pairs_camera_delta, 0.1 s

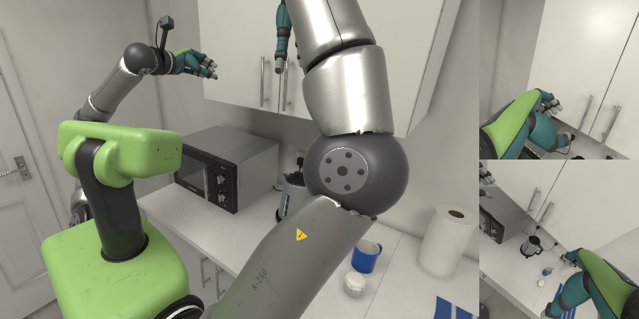R 100 -176 473, 1 90 43, 56 -36 74, 96, tips 15 -12 123, 21 106 124, 4 106 125, -13 107 122, -28 104 102. L -81 -266 770, 84 30 45, 13 70 -70, 45, tips 15 -17 124, 21 -77 125, 4 -77 125, -12 -78 122, -27 -80 109. Camera 758, -1 -90 -43

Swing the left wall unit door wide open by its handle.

R: position x=+0 y=+0 z=+0 | L: position x=+12 y=+3 z=+6 rotation rx=+0.3 ry=+0.1 rz=-8.0 thumb thumb_x=+0 thumb_y=+0 thumb_z=+0 index index_x=+0 index_y=+0 index_z=+0 middle middle_x=+0 middle_y=+0 middle_z=+0 ring ring_x=+0 ring_y=+0 ring_z=+0 little little_x=+0 little_y=+0 little_z=+0
